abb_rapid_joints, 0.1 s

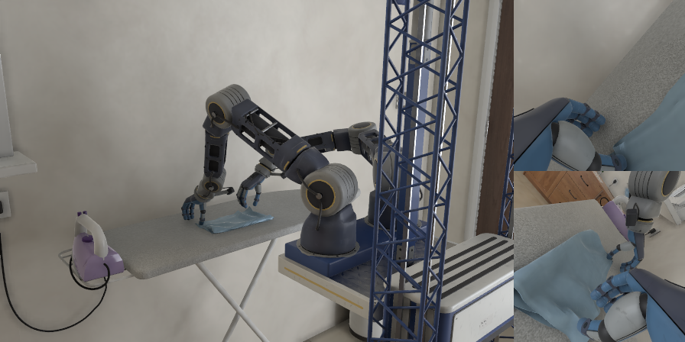R joints 41 84 77 88 -53 47 -54, 754 -34 923, 6 5 -100, 12 99 6, 27, tips 13 20 104, 18 60 105, 4 59 105, -11 60 103. L joints 21 53 23 103 34 -21 -47, 804 168 896, 10 1 -99, -99 -8 -10, 46, tips 13 -10 104, 17 -69 106, 3 -69 105, -10 -69 102. Torso joints 601. Camera -619 1012 1498, 76 -60 -25, -62 -79 0
T_ROB_R: MoveAbsJ [41.3,84.0,77.4,87.7,-53.2,46.8,-53.9], vmax, fine, tool0;
T_ROB_R: g_MoveTo 27.2;
T_ROB_R: Set_thumb [12.6,19.7,104.1];
T_ROB_R: Set_index [18.0,59.6,105.2];
T_ROB_R: Set_middle [3.5,59.4,105.2];
T_ROB_R: Set_ring [-10.8,59.9,102.6];
T_ROB_L: MoveAbsJ [21.3,53.1,23.2,103.0,34.4,-21.4,-47.0], vmax, fine, tool0;
T_ROB_L: g_MoveTo 46.1;
T_ROB_L: Set_thumb [12.7,-10.1,104.3];
T_ROB_L: Set_index [17.4,-68.7,105.5];
T_ROB_L: Set_middle [3.1,-68.9,105.3];
T_ROB_L: Set_ring [-10.4,-69.0,102.1];
Set_torso [600.7];

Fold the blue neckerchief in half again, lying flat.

T_ROB_R: MoveAbsJ [41.2,83.6,78.5,85.1,-51.7,49.4,-55.6], vmax, fine, tool0;
T_ROB_R: g_MoveTo 28.0;
T_ROB_R: Set_thumb [12.8,19.7,104.1];
T_ROB_R: Set_index [18.0,59.2,105.2];
T_ROB_R: Set_middle [3.6,58.9,105.2];
T_ROB_R: Set_ring [-10.8,60.2,102.5];
T_ROB_L: MoveAbsJ [21.5,53.3,23.4,103.1,34.1,-21.7,-46.8], vmax, fine, tool0;
T_ROB_L: g_MoveTo 48.5;
T_ROB_L: Set_thumb [13.5,-8.1,104.4];
T_ROB_L: Set_index [17.3,-68.9,105.5];
T_ROB_L: Set_middle [3.2,-69.1,105.3];
T_ROB_L: Set_ring [-10.4,-69.2,102.2];
